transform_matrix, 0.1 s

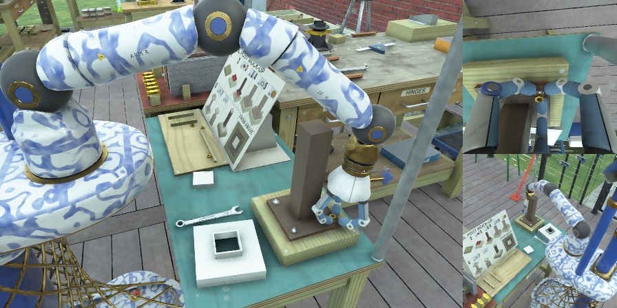R 599 -205 810, -10 4 -99, -55 -83 2, 19, tips 0 -16 132, 14 8 132, -15 14 134. Base. Camera 224 -611 1349, 25 78 -57, 95 -31 -2
matrix: 0.827 -0.554 -0.097 0.599 -0.553 -0.832 0.040 -0.205 -0.103 0.020 -0.994 0.810; gripper: 0.019; thumb: 0.000 -0.016 0.132; index: 0.014 0.008 0.132; middle: -0.015 0.014 0.134
base: 0.000 0.000 0.000

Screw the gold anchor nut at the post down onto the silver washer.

matrix: 0.851 -0.501 -0.158 0.589 -0.497 -0.865 0.069 -0.194 -0.171 0.020 -0.985 0.811; gripper: 0.016; thumb: 0.000 -0.016 0.133; index: 0.014 0.008 0.133; middle: -0.014 0.008 0.132
base: 0.000 0.000 0.001
